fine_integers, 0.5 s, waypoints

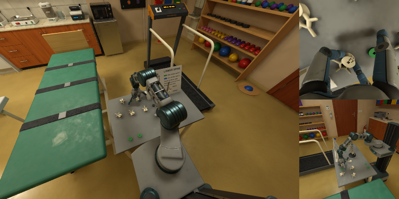R 682 7 20, 0 0 -100, 97 25 0, 37, tips 0 -29 157, 107 0 152, 0 26 157, -107 0 151. Base. Head -22 52. Camera 10 135 856, 58 -23 -78, -37 -93 0
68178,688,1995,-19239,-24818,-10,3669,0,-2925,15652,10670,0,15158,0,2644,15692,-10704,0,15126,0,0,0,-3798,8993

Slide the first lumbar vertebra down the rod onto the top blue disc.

68112,1046,3654,-19239,-24820,-10,2183,0,-1915,15231,9984,0,15475,0,914,14887,-9919,0,15494,0,2,1,-3793,8993
